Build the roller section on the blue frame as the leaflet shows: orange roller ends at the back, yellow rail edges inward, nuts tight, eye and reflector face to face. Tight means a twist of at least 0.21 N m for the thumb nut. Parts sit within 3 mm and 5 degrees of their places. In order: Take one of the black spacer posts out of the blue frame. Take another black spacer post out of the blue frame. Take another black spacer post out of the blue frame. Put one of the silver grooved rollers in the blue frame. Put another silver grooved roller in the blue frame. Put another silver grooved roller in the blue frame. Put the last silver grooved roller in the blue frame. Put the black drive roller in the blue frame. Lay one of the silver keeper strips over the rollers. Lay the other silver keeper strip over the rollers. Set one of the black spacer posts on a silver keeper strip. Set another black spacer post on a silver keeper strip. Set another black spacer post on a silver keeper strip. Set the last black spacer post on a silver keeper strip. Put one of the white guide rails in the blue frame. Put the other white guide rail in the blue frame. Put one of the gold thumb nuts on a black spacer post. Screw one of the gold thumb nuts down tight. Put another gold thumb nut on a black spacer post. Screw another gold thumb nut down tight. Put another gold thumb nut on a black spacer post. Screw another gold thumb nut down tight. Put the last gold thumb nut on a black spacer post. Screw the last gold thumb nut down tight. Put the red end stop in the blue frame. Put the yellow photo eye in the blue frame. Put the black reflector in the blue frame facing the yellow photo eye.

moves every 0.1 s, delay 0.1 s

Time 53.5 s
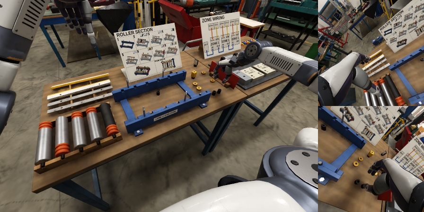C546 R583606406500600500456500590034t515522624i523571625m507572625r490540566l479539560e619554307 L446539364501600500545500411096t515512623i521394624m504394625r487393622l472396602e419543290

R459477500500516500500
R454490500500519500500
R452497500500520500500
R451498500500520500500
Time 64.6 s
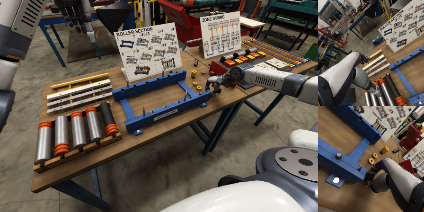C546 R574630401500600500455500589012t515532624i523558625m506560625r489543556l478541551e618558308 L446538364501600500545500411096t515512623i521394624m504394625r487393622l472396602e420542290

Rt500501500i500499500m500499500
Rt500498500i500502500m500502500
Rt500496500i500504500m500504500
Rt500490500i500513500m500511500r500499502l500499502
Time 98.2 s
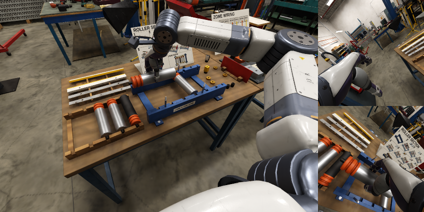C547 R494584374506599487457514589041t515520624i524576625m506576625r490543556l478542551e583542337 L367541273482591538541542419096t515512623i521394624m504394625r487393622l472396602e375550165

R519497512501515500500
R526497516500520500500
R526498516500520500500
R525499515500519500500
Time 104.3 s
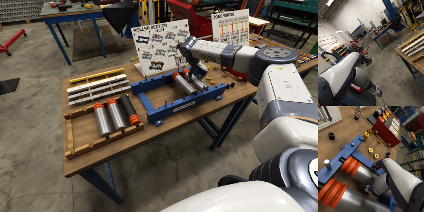C547 R550617414489599492589514544042t515519624i524576625m506576625r490543556l478542551e581553339 L367541273482591538541542419096t515512623i521394624m504394625r487393622l472396602e375550165

Rt500496500i500505500m500505500
Rt500493500i500507500m500507500r500498503l501498503
Rt500495500i500503500m500503500r500497504l500499503
Rt500498500m500499500r500498506l500499504
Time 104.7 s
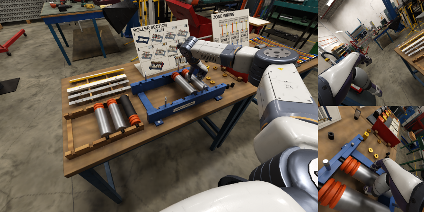C546 R550617414489599491589514543051t515514624i524581625m506581625r490543557l478542551e581553339 L367541273482591538541542419096t515512623i521394624m504394625r487393622l472396602e375550165

Ri500498500m500498500l500499502
Rl501497504
Rr500500502l501498503
Rr500500502l501499503
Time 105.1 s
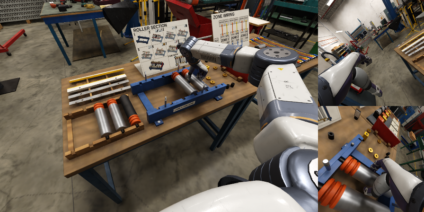C546 R550617414489599491589514543054t515512624i524581625m506581625r490540562l478540556e581553339 L367541273482591538541542419096t515512623i521394624m504394625r487393622l472396602e375550165

Rr500500502
Rr500500502
Rr500500502l500501501
hold
R499501501
hold
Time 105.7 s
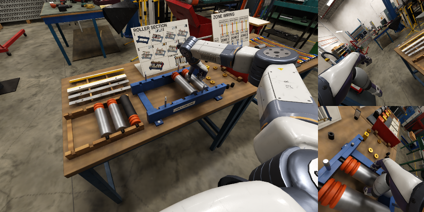C546 R550617414489599491589514544053t515512624i524581625m506581625r490540566l479539559e581553339 L367541273482591538541542419096t515512623i521394624m504394625r487393622l472396602e375550165

hold
hold
R501492501
R502483502
R503473502
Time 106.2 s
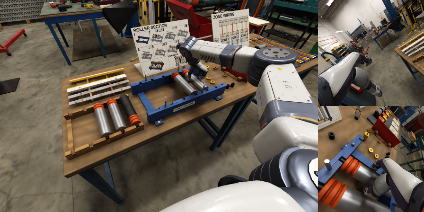C547 R550617414489599491589514544053t515512624i524581625m506581625r490540566l479539559e580553339 L367541273482591538541542419096t515512623i521394624m504394625r487393622l472396602e375550165

R504468502
R505459503
R505453504500499500500
R498456499500494500500
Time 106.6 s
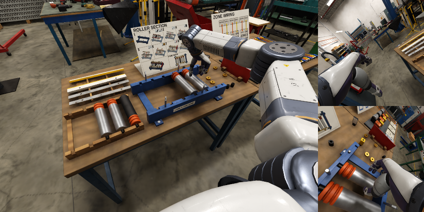C546 R552604416489599492589514543053t515512624i524581625m506581625r490540566l479539559e581549339 L367541273482591538541542419096t515512623i521394624m504394625r487393622l472396602e375550165

R489464492500489500500
R482479487500484500500
R479492485500481500500e511494494
R478499484500480500500
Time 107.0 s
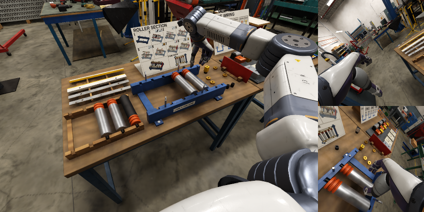C546 R549589413490599490583514555053t515512624i524581625m506581625r490540566l479539559e584544338 L367541273482591538541542419096t515512623i521394624m504394625r487393622l472396602e375550165

R477500483500480500500
R477499482499480501500
R477499482499479501500
R476498482500480501500
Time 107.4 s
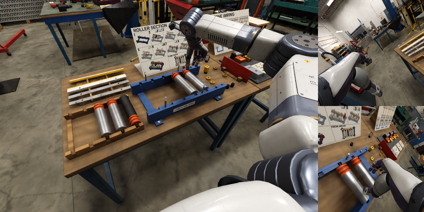C546 R540589406493599488564514575053t515512624i524581625m506581625r490540566l479539559e588543335 L367541273482591538541542419096t515512623i521394624m504394625r487393622l472396602e375550164

R476498483500480501500
R475498483500480501500
R476498483500480501500
R476497482500480500500e503497498
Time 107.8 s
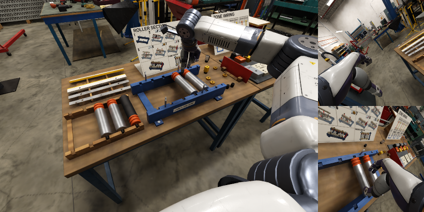C546 R530589399496599486541514590053t515512624i524581625m506581625r490540566l479539559e590544334 L367541273482591538541542419096t515512623i521394624m504394625r487393622l472396602e375550165

R476496482500480500500
R476497482500480501500
R477498482499480501500
R477499484499480501500
